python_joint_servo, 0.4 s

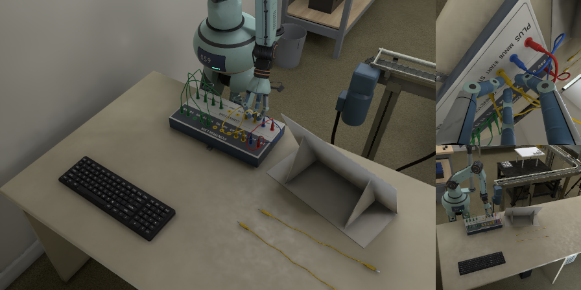R joints -60 43 133 51 -31 -9, 273 329 93, 47 13 -87, 84 24 49, 20, tips 0 -16 147, 20 10 148, -14 7 146. Torso joints 311. Base. Camera 1338 881 1147, -58 -39 -71, -56 83 0
arm.servo_j([-1.039, 0.746, 2.324, 0.897, -0.549, -0.152])
arm.gripper.move(0.020)
arm.move_thumb(0.000, -0.016, 0.147)
arm.move_index(0.020, 0.010, 0.148)
arm.move_middle(-0.014, 0.007, 0.146)
torso.move(0.311)
base.move(0.000, 0.000, 0.000)

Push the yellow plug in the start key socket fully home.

arm.servo_j([-1.120, 0.781, 2.350, 0.935, -0.703, -0.058])
arm.gripper.move(0.015)
arm.move_thumb(0.000, -0.014, 0.146)
arm.move_index(0.014, 0.009, 0.147)
arm.move_middle(-0.014, 0.008, 0.147)
